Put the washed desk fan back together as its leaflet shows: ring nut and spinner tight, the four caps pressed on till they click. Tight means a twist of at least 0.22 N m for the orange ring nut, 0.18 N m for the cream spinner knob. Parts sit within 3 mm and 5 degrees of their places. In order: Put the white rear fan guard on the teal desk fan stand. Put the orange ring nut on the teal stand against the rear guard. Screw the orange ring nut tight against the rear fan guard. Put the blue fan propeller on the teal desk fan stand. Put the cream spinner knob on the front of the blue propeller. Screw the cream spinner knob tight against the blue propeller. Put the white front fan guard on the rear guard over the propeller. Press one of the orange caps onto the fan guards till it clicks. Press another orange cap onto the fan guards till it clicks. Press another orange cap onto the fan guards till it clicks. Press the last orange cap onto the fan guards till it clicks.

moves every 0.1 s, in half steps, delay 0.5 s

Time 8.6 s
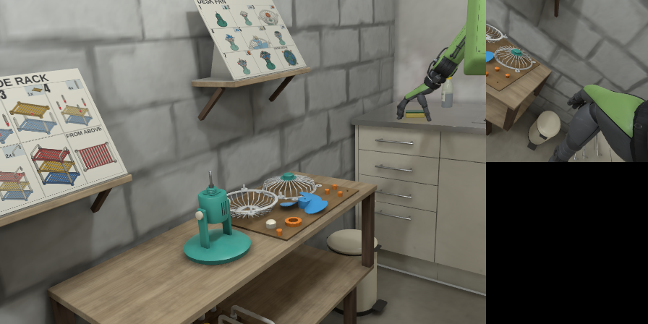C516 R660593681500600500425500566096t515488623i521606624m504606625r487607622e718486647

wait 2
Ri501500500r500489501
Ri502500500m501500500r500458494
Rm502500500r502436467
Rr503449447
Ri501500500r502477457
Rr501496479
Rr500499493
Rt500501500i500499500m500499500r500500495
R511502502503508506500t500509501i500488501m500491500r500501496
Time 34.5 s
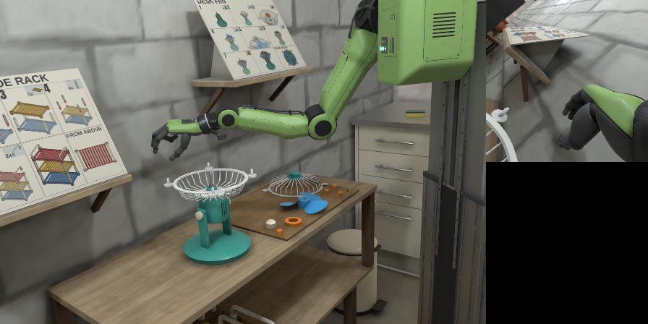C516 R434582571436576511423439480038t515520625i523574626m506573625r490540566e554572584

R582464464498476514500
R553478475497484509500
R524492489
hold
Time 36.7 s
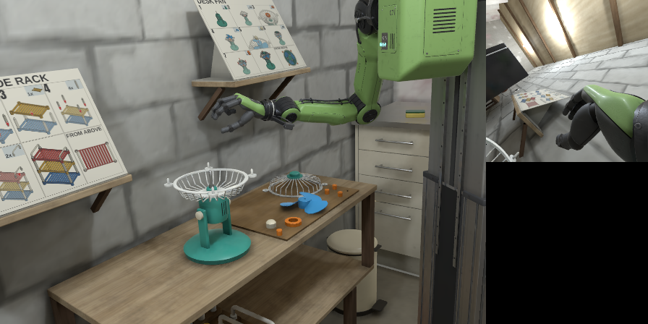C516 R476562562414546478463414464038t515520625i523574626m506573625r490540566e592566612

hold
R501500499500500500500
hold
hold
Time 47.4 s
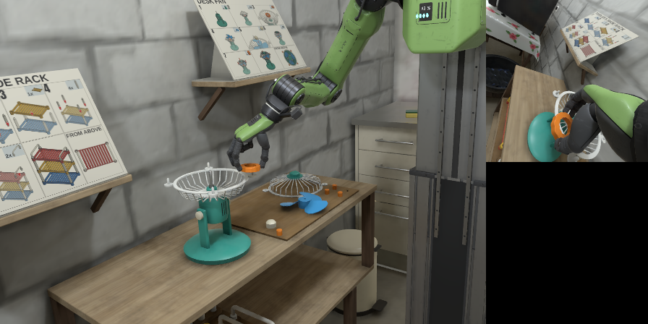C516 R492586534492599514401495485048t515513624i524576625m507577625r490542556e558547598

R470518529501514499500
hold
hold
hold
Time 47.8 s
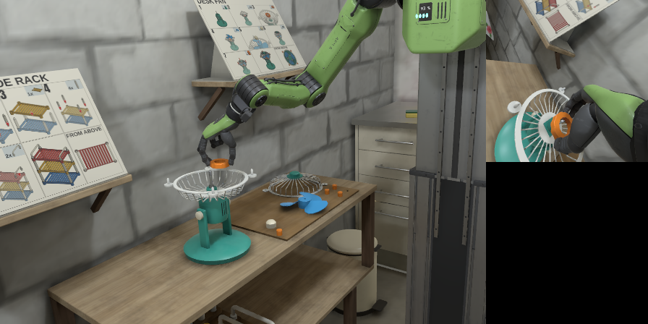C516 R474585543500598520402496520048t516513624i524576625m507577625r490543556e544546587

hold
R499504501497508500500
R497512503494514500500
R499528501494506500500t500518497
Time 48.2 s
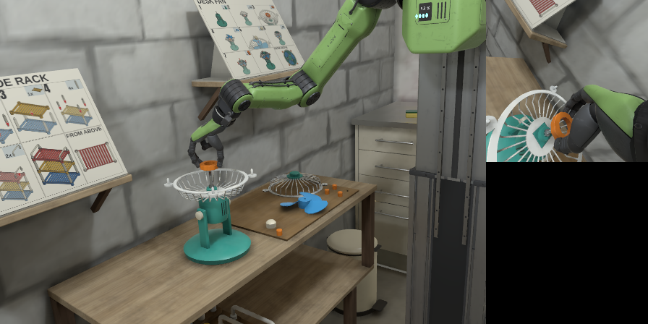C516 R466587549504598520406497533048t516513624i524576625m507577625r490543556e540544584

R500542500496494499500
R501548501499486499500
R501546501499486499500
R501536499499488499500
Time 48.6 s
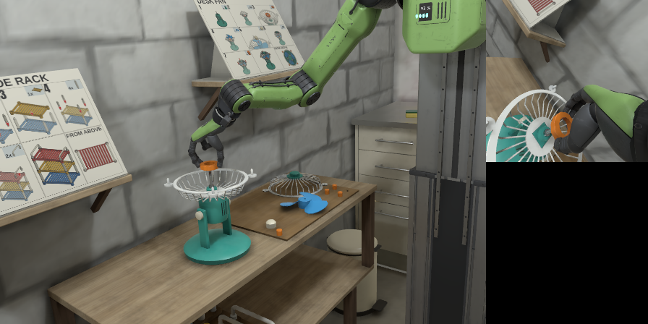C516 R466588549504598519407497536048t516513624i524576625m507577625r490543556e540544584

R501526499499492499500
R500518500500494500500
R500512500500496500500
R500508500
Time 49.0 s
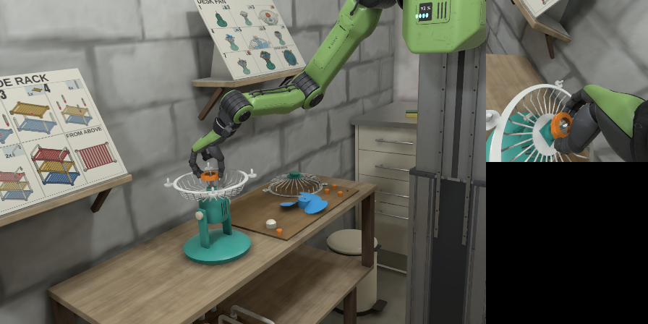C516 R466596549504598517405499532048t516513624i524576625m507577625r490543556e542546583

R500508500499498501500
hold
hold
hold
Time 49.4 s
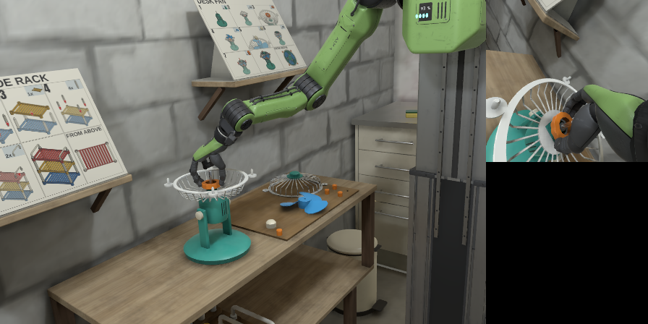C516 R466602549504598517404500527048t516513624i524576625m507577625r490543556e544547583

R500500500500502500500
R500500500500506497500
R500502500498518496500
R500502503494534495500
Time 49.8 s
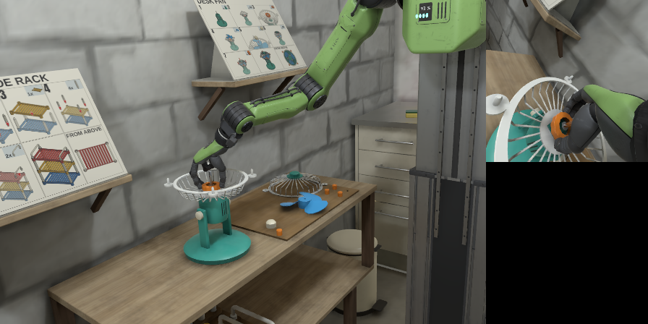C516 R466603549504599516403499526048t516513624i524576625m507577625r490543556e544547584

R502502504486560501500
R503500506478580509500
R505500507476590514500
R504502504481592512500t499518498
R503502500490592502500
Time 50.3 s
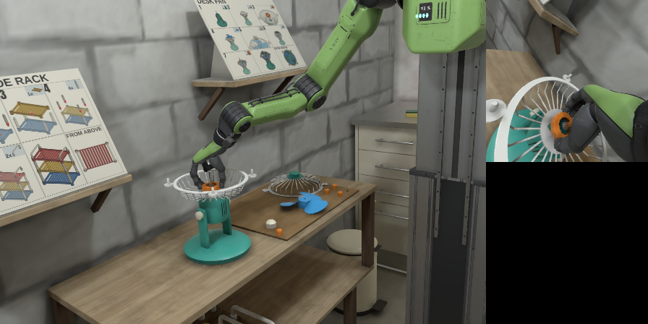C516 R466603549506599515405501531048t516513624i524576625m507577625r490543556e544548582

R501502499497592494500
R501502496501592493500
R503500494504592498500
R504500493508592512500
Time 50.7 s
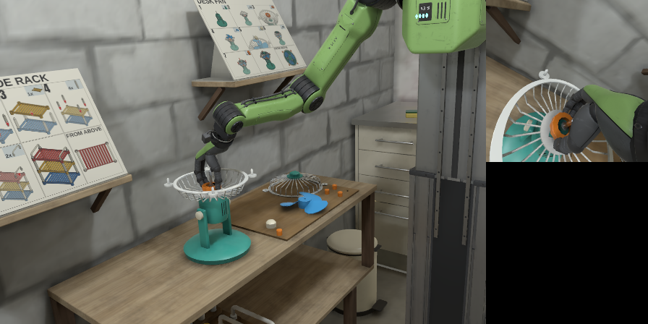C516 R466603550503600496440505580048t517513624i524576625m507576625r490543556e541548577

R504502493511590524500
R504502493515584522500t500520497
R501502493515578516500
R500502492512558511500
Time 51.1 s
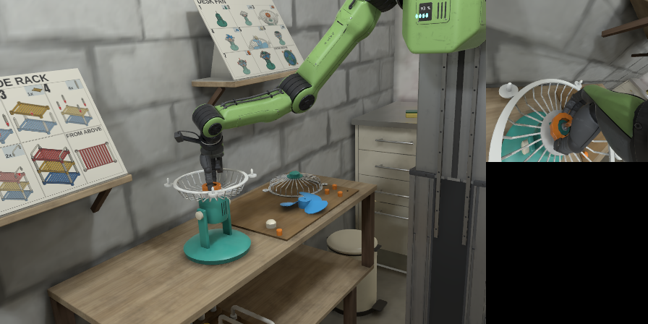C516 R466604550501600493495507600048t516512625i524575625m507575625r490543556e533545562

R500502494506528505500
hold
Rt502518498
hold
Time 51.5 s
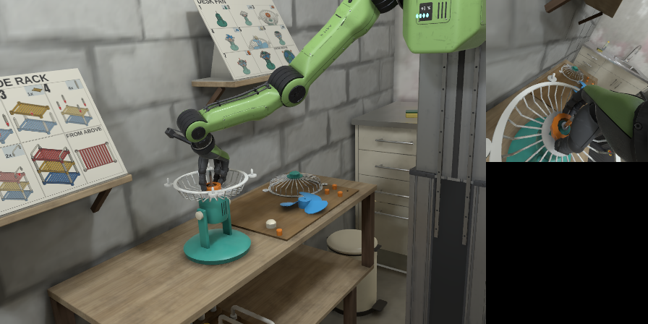C516 R467604550487599507562503578048t515512625i524575625m507576625r490543556e525538550

R499500499501500501500t501509499i499496499m500494499
R499500499501502501500t499500500i500499500m500499500
R497500500497490500500t499498500i500501500m500501500
R497500500494468497500t499497500i500503500m500503500
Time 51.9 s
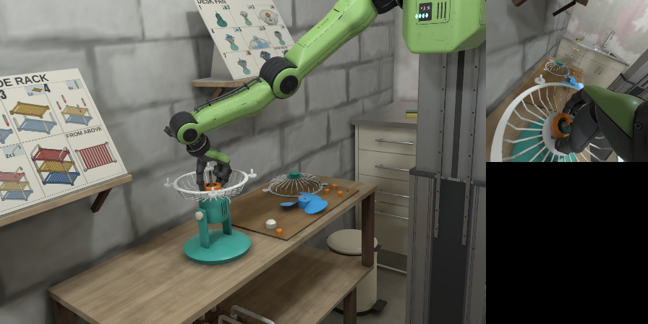C516 R466604550486598514576502564048t515514624i524576625m507577625r490543556e519531543

R499498504488442492500t499496500i500503500m500503500
R496498507484418482500t500493500i500508500m500507500r500499502
R496500507484402477500i499510500m500509500r500498506
R496502504486398479500i499507500m500507500r500497507
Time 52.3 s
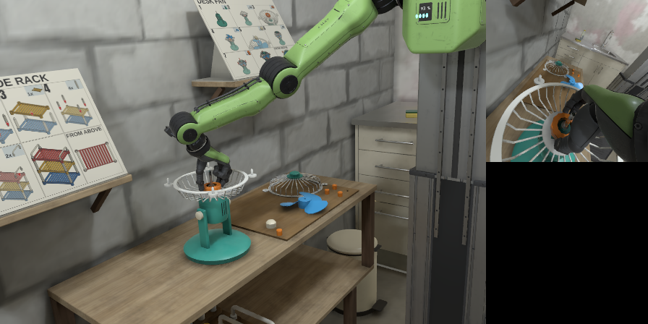C516 R467604549485598514577502564049t515513625i524577625m507577625r490543556e519531543

R497500503491398489500i499502500m499503500r500498506
R500500500496398502500r500499505
R501500499500398506500r500500503
R500500497507398498500t500501500
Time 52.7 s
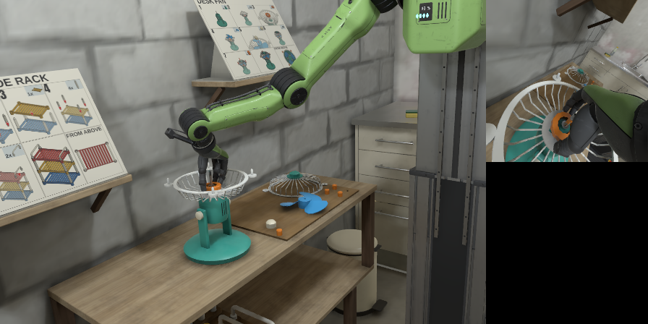C516 R466603549492600499539504592062t515507625i525584626m507584625r490542557e526539552

R497500494517400491500
R495502490525400485500
R498502490531400485500
R501502490533398487500
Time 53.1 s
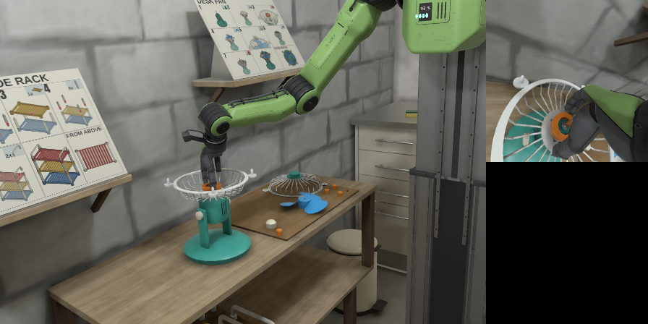C516 R466603550501600492466507594069t515505625i524589626m506589625r490540565e536547567

R504502493528422493500
R504502496514462497500
hold
hold
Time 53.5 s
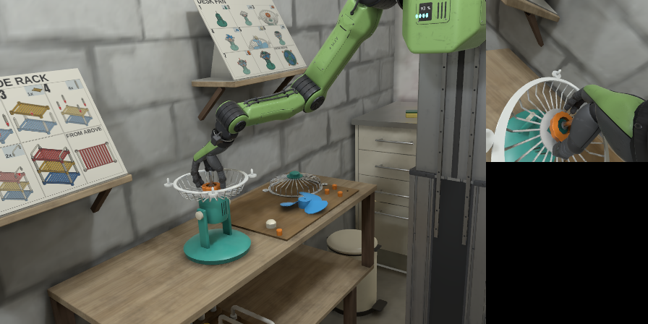C516 R466603550508599506416504555068t515505625i523589626m506589625r490540566e542548579

R499500499500500500500
R500500500
hold
Rt500507500i500492500m500492500
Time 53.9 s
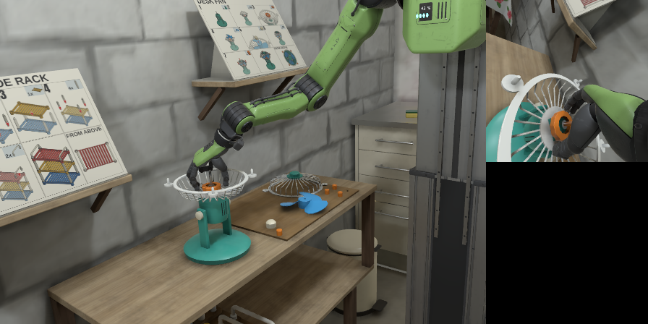C516 R466603549505596529400504504068t515505625i523589626m506589625r490540566e544548583

R501504499t500511500i500489500m500488500
R500506500494510500500t500510500i500489500m500488500
R499504501490526502500t500508500i500495500m500495500
R499500504483550503500t501501500i500499500m500499500
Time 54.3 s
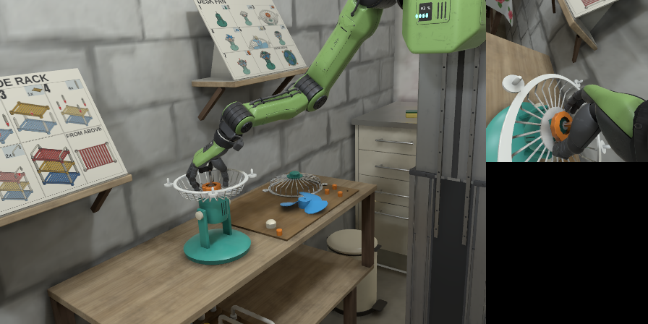C516 R466604549505595529400504504068t515505625i523589626m506589625r490540566e544548582

R500500506475574507500t502508499i500497499m500497499r500500499
R502500507471590511500t502514498i499493499m500493498r500500497
R502500507471594517500t503516498i499491499m500492498
R503498506478596515500t503517497i499489499m500490498r500500497
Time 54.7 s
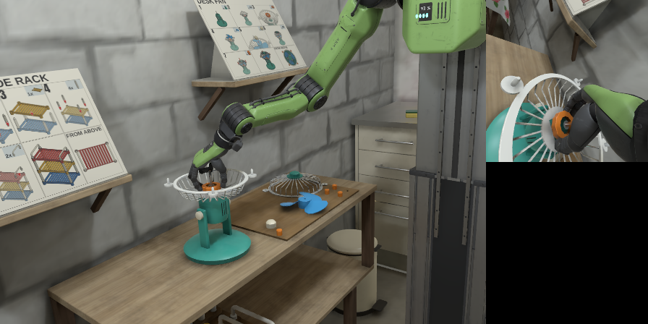C516 R466604549506596527400504509050t514513625i524579626m506579625r490540566e544548582

R502498504485596508500r500500497
R500500503494596500500
R499500499501596493500t501518497m500492499r500500497
R500500497504596496500
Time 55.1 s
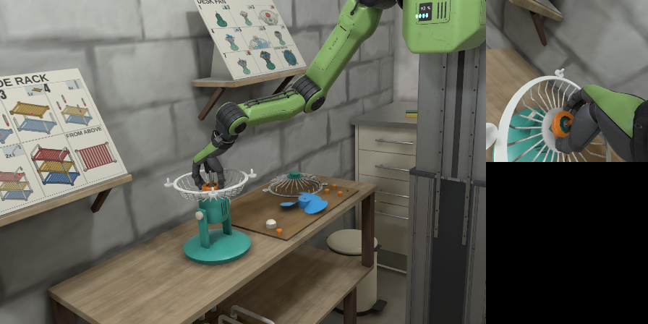C516 R466604549508600504420504559049t514515624i524579625m506579625r490540564e542548578

R501498496507594507500r500501497
R503500494511594518500
R504500493515594525500
R504500493515574522500t504518498r500501499
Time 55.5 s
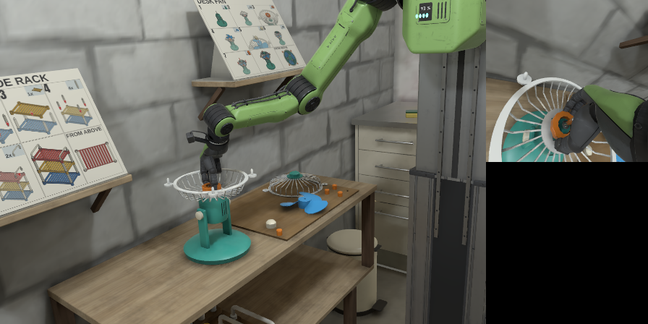C516 R466605550501600492468508594048t515513624i524577626m506577624r490540561e537547569

R501500496509538511500
hold
Rt502518497r500501499
hold
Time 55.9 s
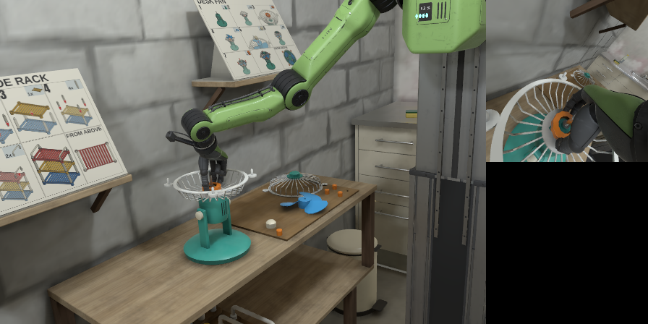C516 R466605550493600498537504593048t514514624i524577626m506577625r490541557e527541553

Rt501509499i499495499m500496499
R500498500501502501500t500500501i501500500m500499500r500499501
R499496501499492499500t500498500i500501500m500501500
R499496501494472495500t500497500i500502500m500502500
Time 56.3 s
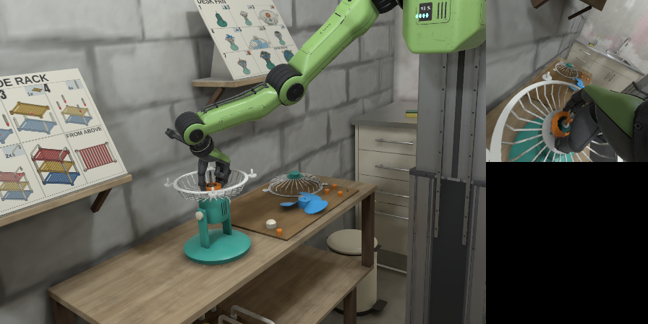C516 R467605549485599509565503576048t516515624i524578626m506577625r490542556e523536547

R499496504490446488500t500496500i500503500m500503500
R497496506486422476500t500493500i500508500m500507500r500500502
R495498506486408476500t500493499i500509499m501510500r500499505
R496502504491404489500t500496499i500506499m501507500r500499505
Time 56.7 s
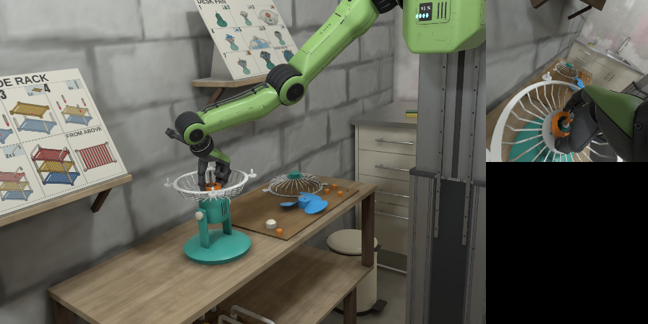C516 R467604549485598509565503576050t515513625i524579626m506578625r490542556e523536547

R499502501494404500500t500498500i500501500m500502500r500499506
R503500500497404506500r500500505
R501498499503404503500
R500500494511404494500
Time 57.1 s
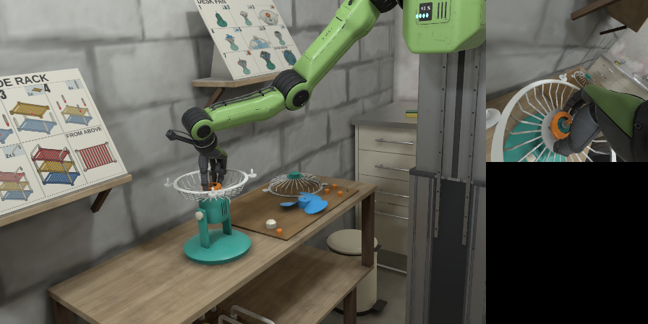C516 R466603549496600496527505596062t515508625i524585626m506584625r490542558e528541554

R497502492521404486500
R497504489526404483500
R498502490529404486500
R503500491531404490500
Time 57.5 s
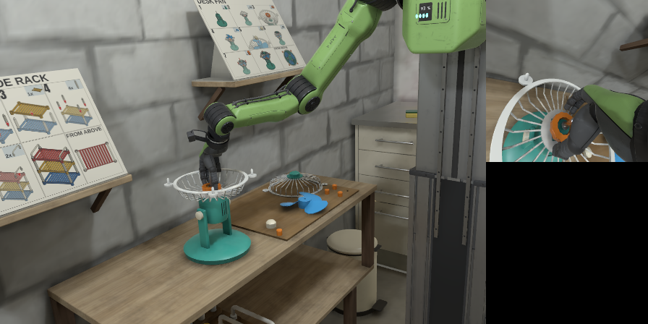C516 R466604550501600492466508594069t515505624i524589626m506589625r490540564e537547570

R504502493527426495500
R503502497513464498500
hold
R500500497500500500500
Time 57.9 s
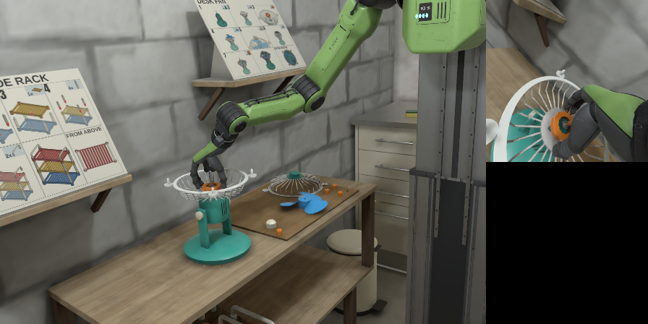C516 R466604549510599513409504541068t515505625i524588626m506588625r490541566e542548579

hold
hold
hold
R500504500t500503500i500497500m500496500
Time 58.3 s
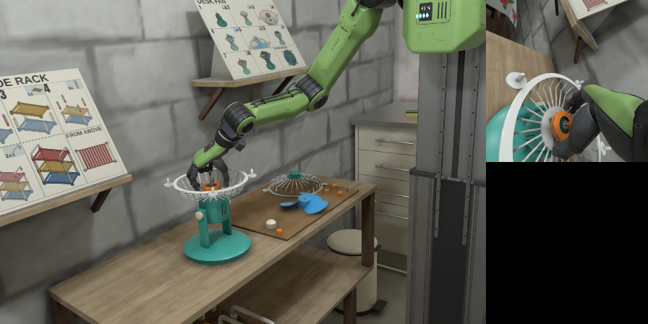C516 R466604549504595530400504500068t515505625i524588626m506588625r490541566e545548583

R500506500497504500500t500511500i500489500m500488500
R499504501493518502500t500511500m500488500
R500502503487536502500t500511500i500490500m500494500
R500500506479562505500t500498500i499499500m501500500
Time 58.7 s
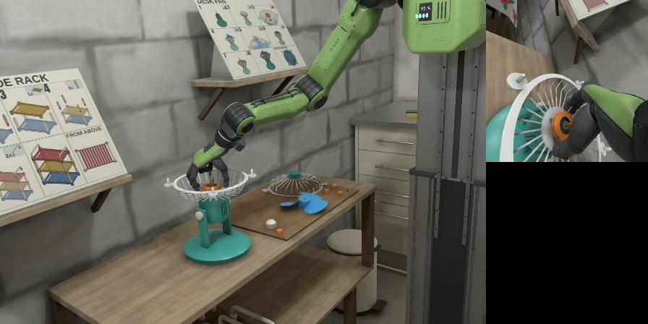C516 R466604549504595530400504500068t515505625i524588626m506588625r490541566e545548583

R502500507473582508500t501505499i499497499m500497499r500500499
R502498507471592514500t502511499i499494499m500493499r500500497
R502498507472596515500t502517498i499491499m500491498
R503498506479596514500t502515498r500500497
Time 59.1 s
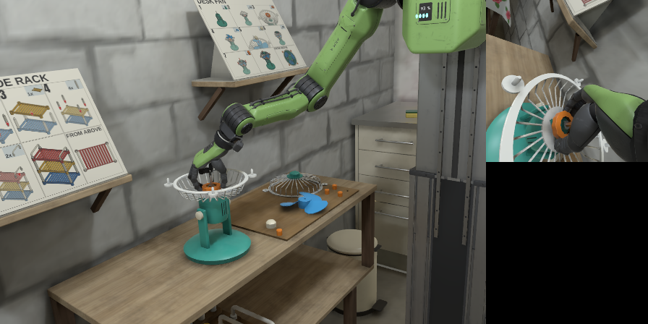C516 R466604549505596528400504506052t515513625i524580626m506579625r490541566e545548582

R503498503488594508500t502517497i499489498m500489498r500500497
R501500501497594497500
R500500500503594491500t501518497i499490499m499491499r500500497
R501498496504594498500
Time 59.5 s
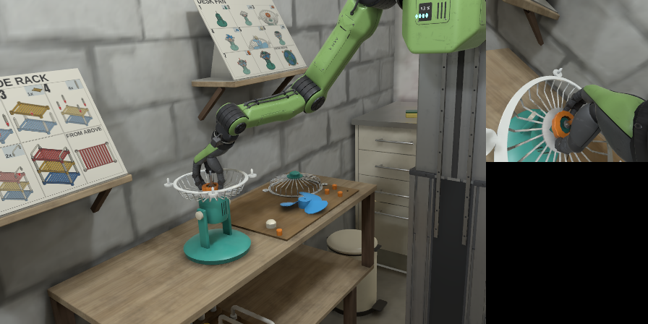C516 R466605549507600502422504563049t515514624i524579625m506579625r490541564e542548578

R503498494507594510500i499492499r500501497
R505500494512594519500
R505500494514588524500
R504498496512556517500r500501498
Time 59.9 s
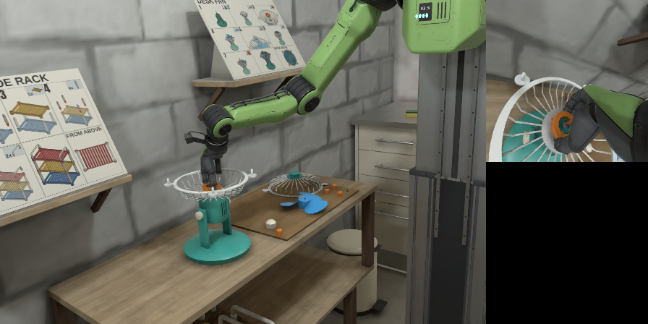C516 R466605550501600492481508598048t516513624i524577625m506577624r490541561e536547568

hold
hold
hold
R500498500500502500500t500509499i499495499m500496499
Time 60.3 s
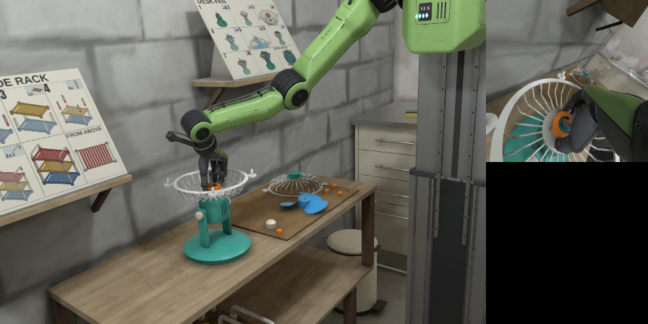C516 R466605549490599501547504588048t515514624i524578626m506577625r490542558e527540553

R500498500500500500500t500501500i500501500m500500501
R500496500497484497500t500499500i500502500m500502500
R499494501493462493500t500497500i500502500m500502500
R497494503488436483500t500496500i500503500m500503500
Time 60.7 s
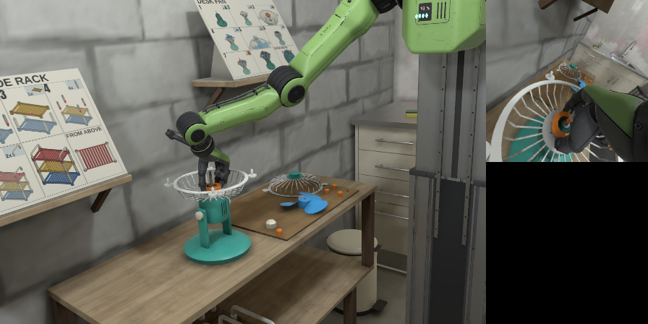C516 R467605549486599507561503579048t516514624i524578626m506577625r490543556e524538548

R496498504488418478500t500492500i500508500m500508500r500499503
R494500503490410485500i500508500m501509500r500499505
R497502503494410495500i500505500m501506500r500499506
R500500500497410503500r500499506
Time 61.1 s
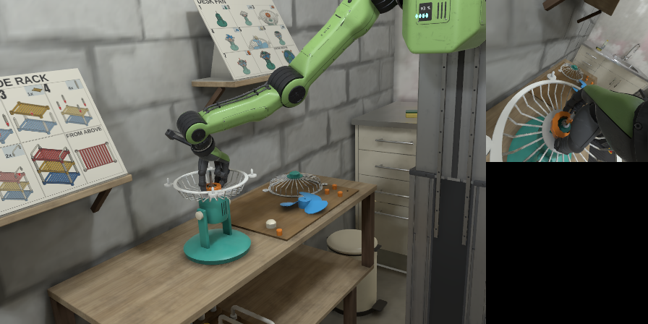C516 R466605549487599505558503581051t516513624i524580626m505579626r490543556e525538549

R501500499499410507500r500499505
R500500497504408501500
R500502494514410491500
R497502492521410486500t499501500r500500501
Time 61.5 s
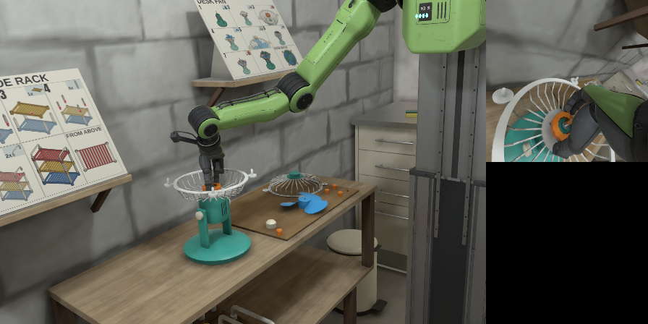C516 R466604549500600493499507600067t516506624i524588626m506588625r490541559e531544559

R497502489525410485500
R500500492528408488500
R503500494529416492500
R503502497518446495500
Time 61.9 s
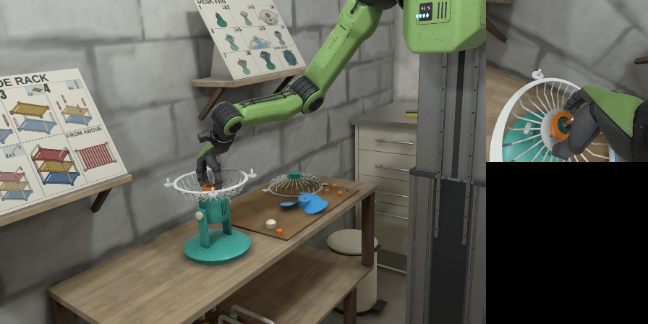C516 R466604550503600494444506583069t516505624i524588626m506589625r490540565e540548574

hold
R500502497500498500500
hold
hold
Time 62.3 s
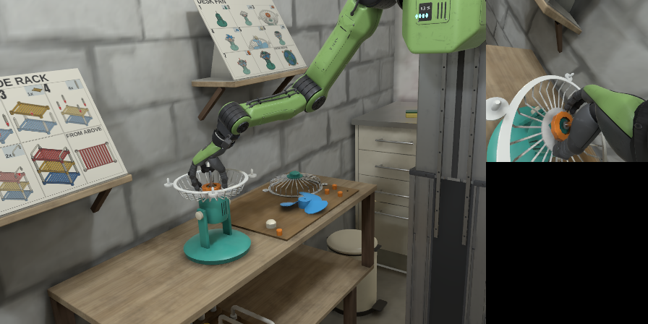C516 R466604549508598520403504523068t515505624i524588626m506589625r490540566e543548580

hold
R503502500t500508500i500492500m500492500
R501504499499502499500t500512500i500489500m500488500
R500504500494518500500t500512500i500489500m500488500
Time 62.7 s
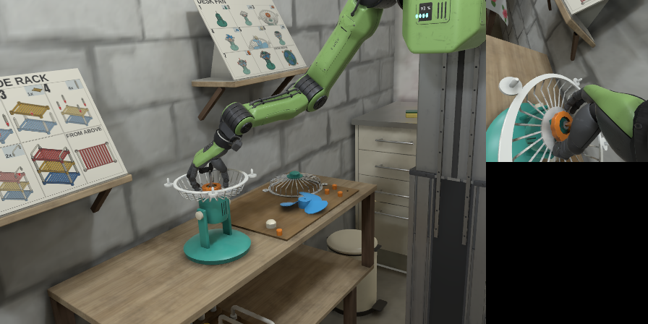C516 R466604549506596527400504508068t515505624i524588626m506589625r490540566e544548582

R497500503487538502500t500502500i499500500m500499500
R500500506478562506500t501506500i499499500m500498499r500500499
R502500507474584511500t502513498i499496499m500495498r500500497
R503500508472594515500t503516498i499493499m500493498
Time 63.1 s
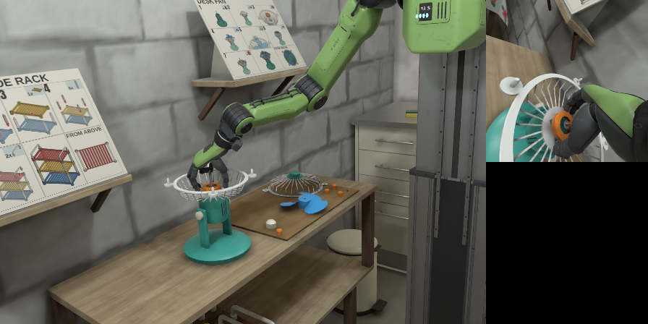C516 R466604549506596527400504508060t515509624i524584626m506585626r490540566e544548582

R502498507474596517500t502514498m499492498r500500497
R500498506483596509500t502517498i499489499m499489499r500500497
R500500503492594500500t501517497m500490499
R500500500500596494500i500490499m500491499r500500497
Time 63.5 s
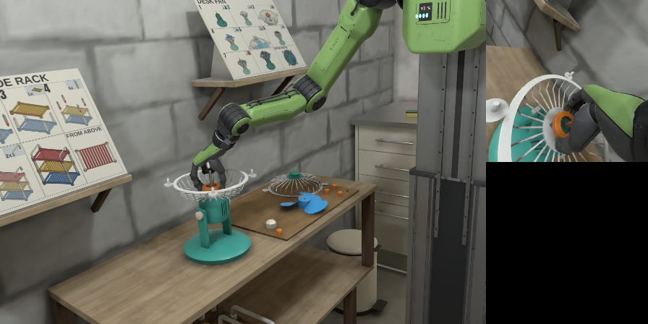C516 R466605549509599512409504541051t514514625i524580626m507581625r490540565e543548580

R501500499504596493500
R503500497506594503500t500519497i499492499m500493499r500501497
R504500496510594515500
R505500494515594522500
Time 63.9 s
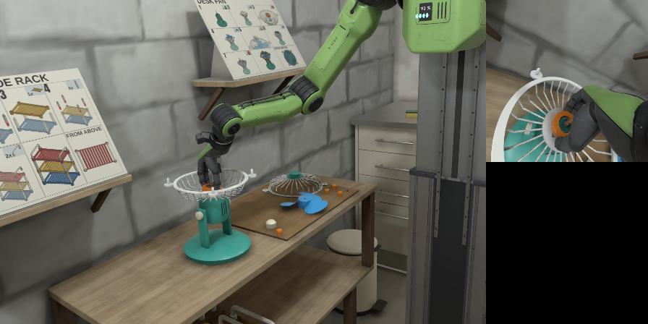C516 R466605549502600492456508590049t515515625i523579625m506578625r490541561e540548573

R505500494516590521500t502518497m500492499r500501498
R504500496512556514500
R503500497506520505500
hold
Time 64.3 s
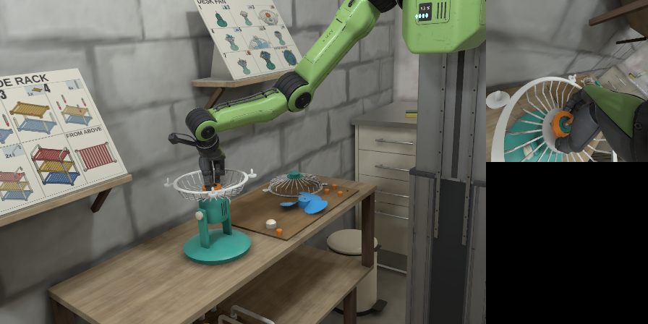C516 R466605549497600495524505597048t515515624i524578626m506578625r490541558e529543557

R501500501500500500500
hold
hold
R503498500501502501500t500513498i499493499m500494499r500501500
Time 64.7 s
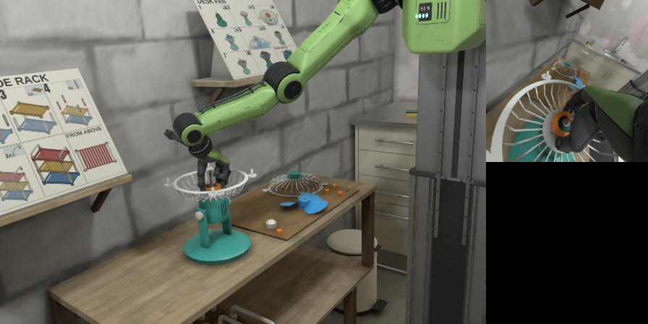C516 R466605549486599509568503573048t515515624i524579626m507579625r490542556e522535546

R503498500500500500500t500504500i500498500m500498500r500501500
R501496501497482497500t500499500i500501500m500501500r500499500
R500494503493458493500t500498500i500502500m500502500r500499500
R497494506487432485500t500497500i500503500m500503500
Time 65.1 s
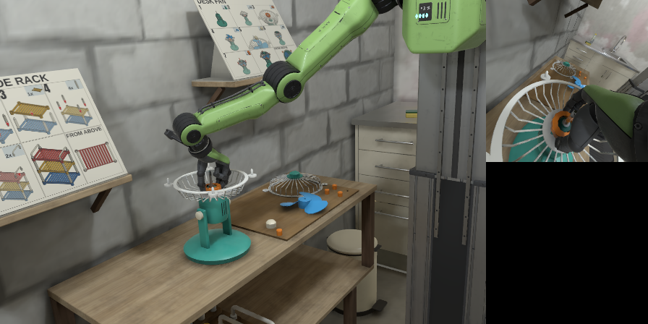C516 R466605549486599509569503573048t515515624i524579626m507579625r490542556e522534545

R495496506484412477500t500496500i500504500m500504500
R496500504488404481500t500492500i500508500m500509500r500499504
R497502503491402492500i500506500m500506500r500498506
R500502500494400503500r500498506
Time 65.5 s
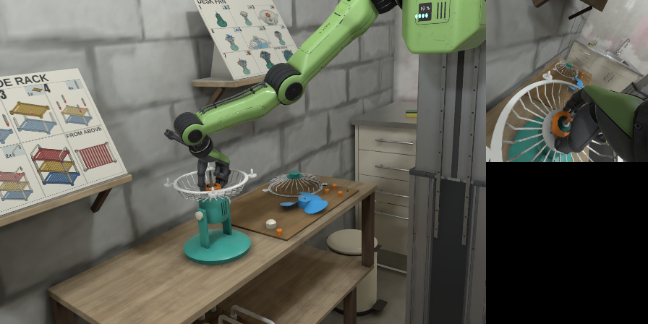C516 R466605549487599507562503578051t516514625i524580626m506580625r490542556e523536546

R501500499499400507500r500499506
R500498497506402500500
R498500493514402491500r500501503
R495502490522402485500
